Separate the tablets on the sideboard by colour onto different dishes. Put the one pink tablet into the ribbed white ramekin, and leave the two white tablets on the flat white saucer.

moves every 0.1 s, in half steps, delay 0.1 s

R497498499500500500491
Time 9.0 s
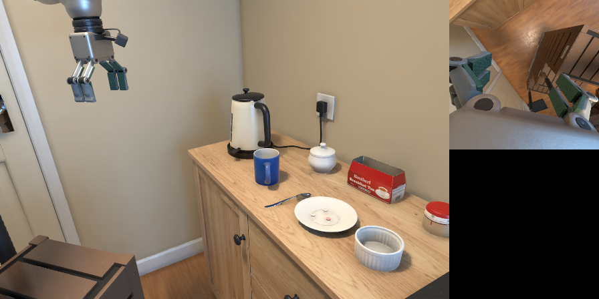C523 R423537436499600500467500405112

R507500497500502500500
R523504492499506498481
R543508487498510496500
R558514483497512497481
R576518479496514495500
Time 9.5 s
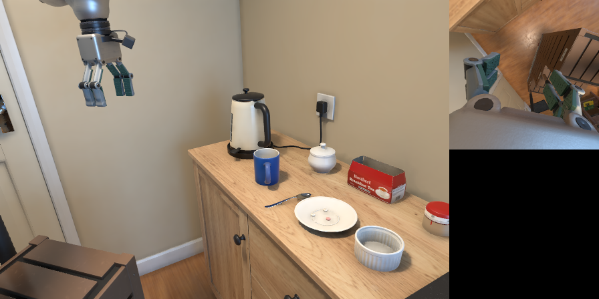C523 R429538434501600499463499407090

R592524476496514495491
R601526472498514495500
R603528471498516495491
R603528471498516495500
R604528473496514495491
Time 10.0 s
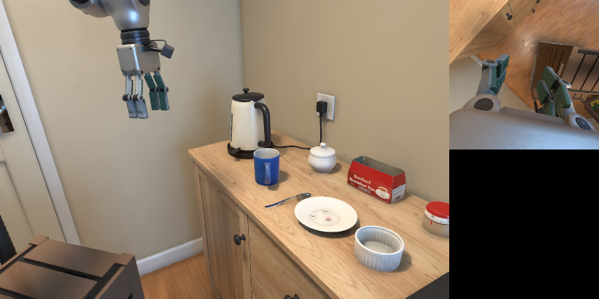C523 R454545428503600496451498413065

R604528473495514494500
R602530474497514493491
R601532472497514493500
R603532471498514495490
R601532472498516495500
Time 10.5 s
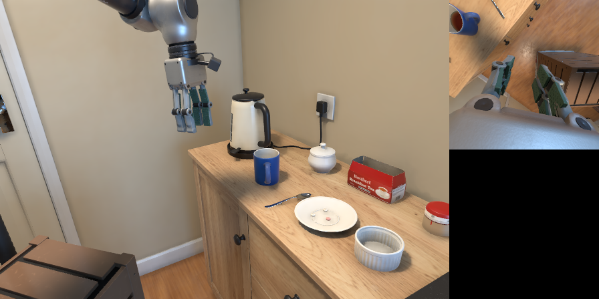C523 R481554421506599492440497420043

R601532472498516495491
R600534474497514493500
R600536474495514494495
R600538474495514494500
R600538473498516495500
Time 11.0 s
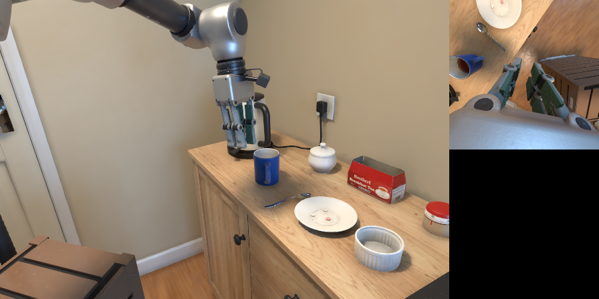C523 R508564414508599487430496429022

R598542473498516495500
R598544473497514493500
R597548476497514493500
R594548475498514495500
R592554476498514495500
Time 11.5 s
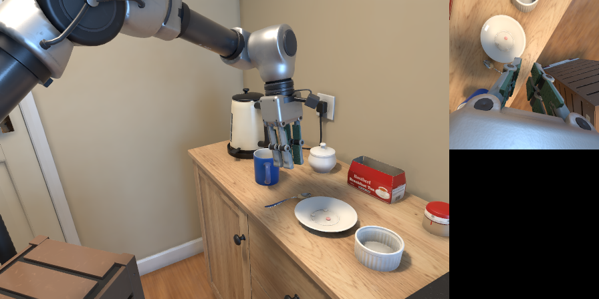C523 R534576408509598483421497439022

R590560477497514493500
R580564479497516493500
R569568482498516495500
R553564485498514495500
R535558491498512495500
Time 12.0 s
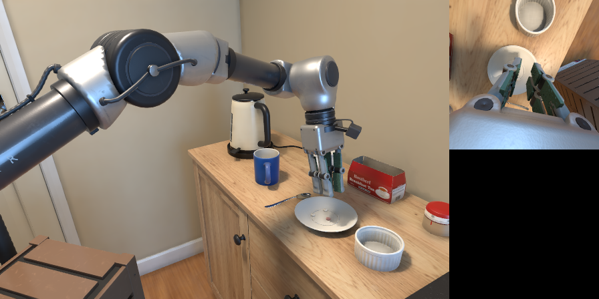C523 R555593402510597479413498451022

R518544496498510495500
R506532499498506496500
R500516500
R497502499499502498500
hold
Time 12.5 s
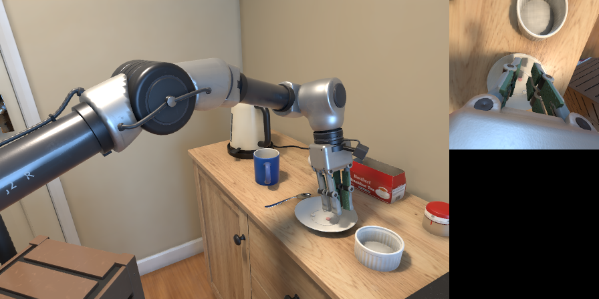C523 R559602401511597477410500456022

hold
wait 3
R497494499
R495492498
hold
hold
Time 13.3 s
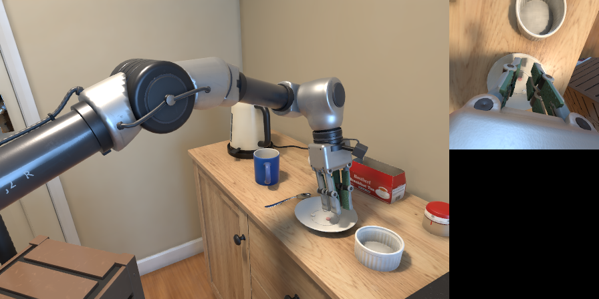C523 R558602401511597476410500457022

hold
R495506504
R493518508
R493528508
R495530502
R496528500
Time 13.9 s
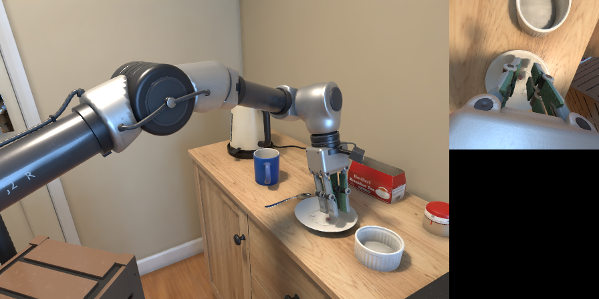C523 R558605403511597476410500457022

R497522499
R497512499
R497506499
hold
R499498498
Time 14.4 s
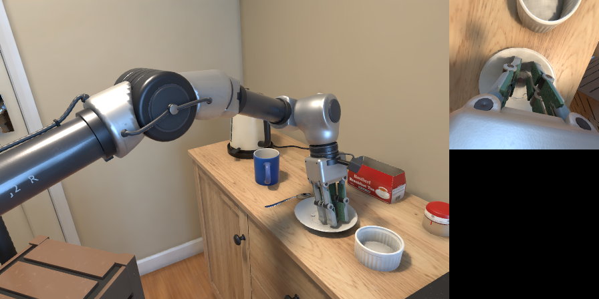C523 R557611403511597476410500457022

R499496498502500499486
hold
hold
R497496499
hold
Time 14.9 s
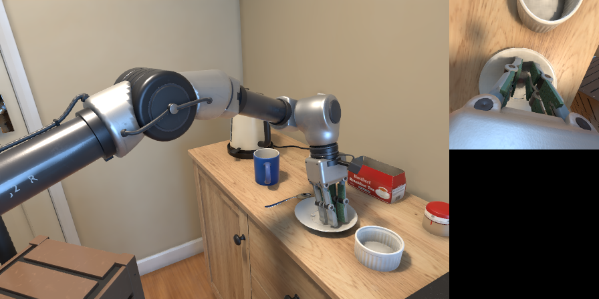C523 R558611403511597477410500457010

hold
R497496499500500500497
hold
hold
R497486499503500501500
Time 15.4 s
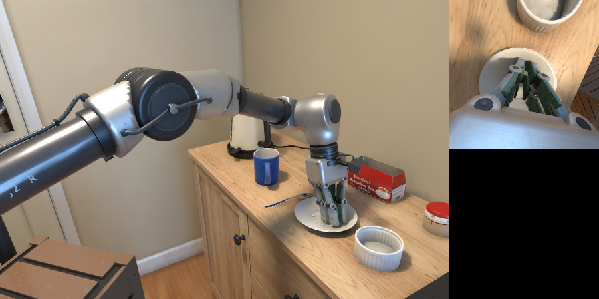C523 R557611403511597477410500457009

R497474499505500502500
R498454496508500503500
R500442491509500505500
R506428480509500505500
R514424463509500505500
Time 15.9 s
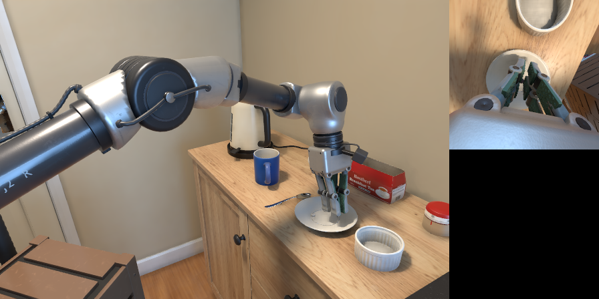C523 R558602402509598482410500457009

R527436437511500504500
R535460418511500506500
R537484413510500507500
R535500418509500505500
R530510431508500503500
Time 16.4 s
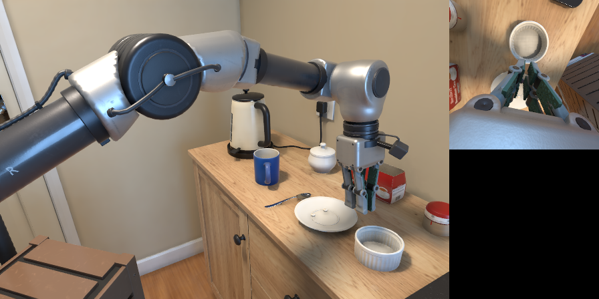C523 R566592385504600491410500457009

R524514445508500503500
R514514467506500504500
R508512479505500502500
hold
hold
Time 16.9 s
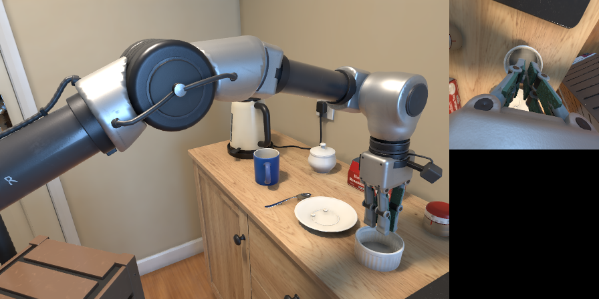C523 R571596375501600497410500457009

hold
R497496499
R497498499
R498508501
R496520502
R496530502
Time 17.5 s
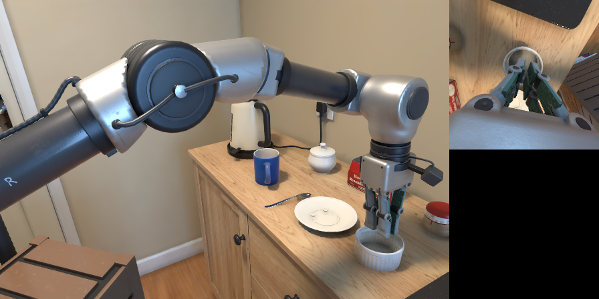C523 R571598375502600497410500457009

R498536501
R500538500
R497538499
R497532499
R497524499
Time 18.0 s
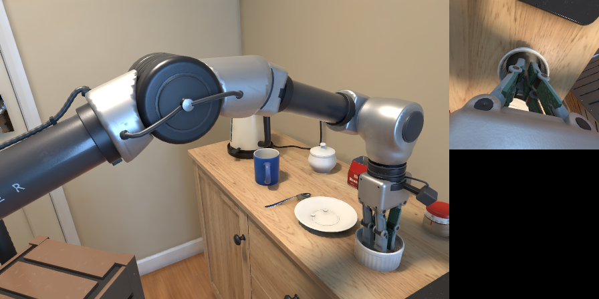C523 R571608375501600497410500457009

R497516499
R497510499
hold
hold
R497498499500500500508
hold
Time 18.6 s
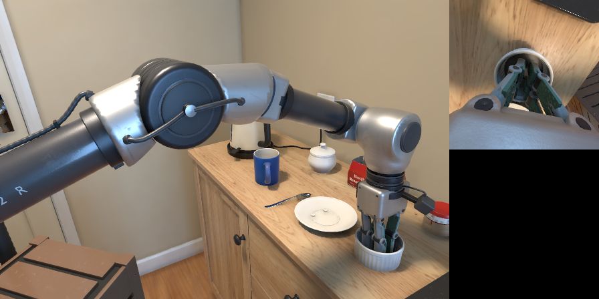C523 R571612375502600497410500457009

hold
hold
R499494498
R499482498
R497470499
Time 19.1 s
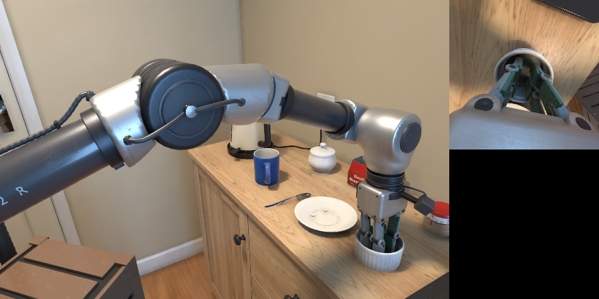C523 R571612375501600497410500457017

R497452499
R497440499
R497422497
R495412498500500500533
R489406494
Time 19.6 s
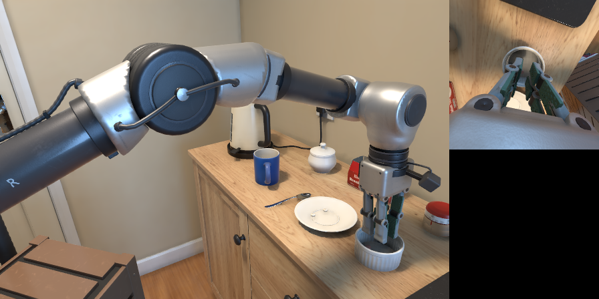C523 R571598375502600497410500457017

R480408489
R469422485
R464440483
R464460483
R469472485
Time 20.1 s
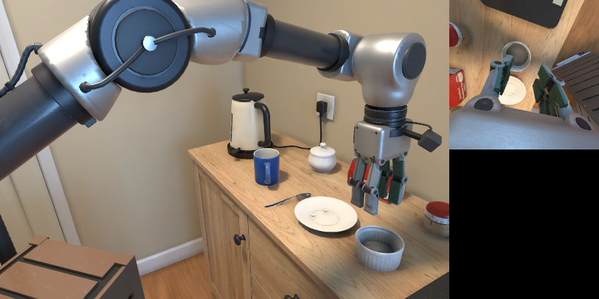C523 R565579372502600497410501456050

R481486491
R491492495
hold
hold
hold
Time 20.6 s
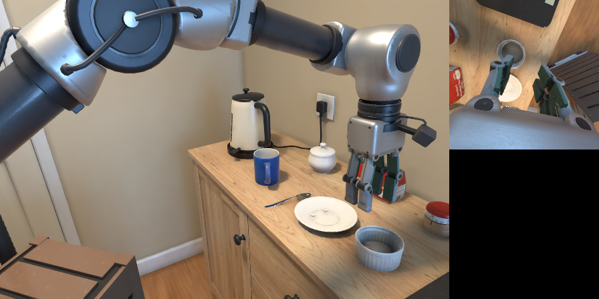C523 R562577371502600497410500456050

hold
hold
hold
hold
hold
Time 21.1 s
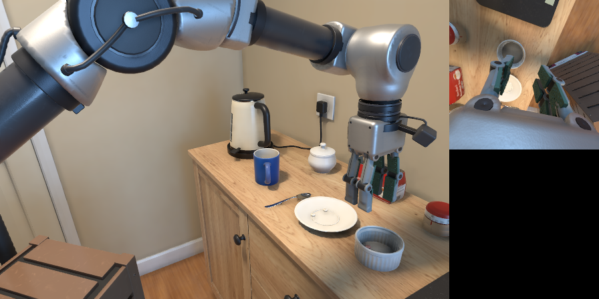C523 R562577371501600497410500457050

done
